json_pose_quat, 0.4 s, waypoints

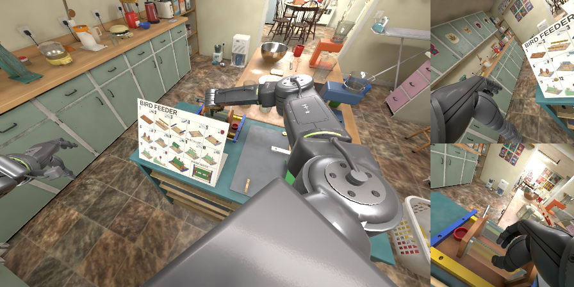R 624 -390 120, 18 6 -98, 52 -85 5, 22, tips 13 22 104, 20 56 105, 6 56 105, -9 34 56, -18 33 50. L 532 172 276, 25 -7 -97, -93 25 -26, 81, tips 13 10 103, 18 -89 104, 3 -90 105, -11 -90 102, -24 -88 86. Base. Head -35 52. Camera 116 -43 636, 50 -35 -79, -57 -82 0
{"right": {"position": [0.624, -0.390, 0.120], "rotation": [0.003, -0.958, -0.272, -0.094], "gripper": 0.022, "thumb": [0.013, 0.022, 0.104], "index": [0.020, 0.056, 0.105], "middle": [0.006, 0.056, 0.105], "ring": [-0.009, 0.034, 0.056], "little": [-0.018, 0.033, 0.050]}, "left": {"position": [0.532, 0.172, 0.276], "rotation": [0.080, -0.603, 0.787, -0.103], "gripper": 0.081, "thumb": [0.013, 0.010, 0.103], "index": [0.018, -0.089, 0.104], "middle": [0.003, -0.090, 0.105], "ring": [-0.011, -0.090, 0.102], "little": [-0.024, -0.088, 0.086]}, "base": [0.000, 0.000, 0.000], "head": [-0.611, 0.907]}

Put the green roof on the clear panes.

{"right": {"position": [0.624, -0.390, 0.156]}, "left": {"position": [0.532, 0.172, 0.277]}}
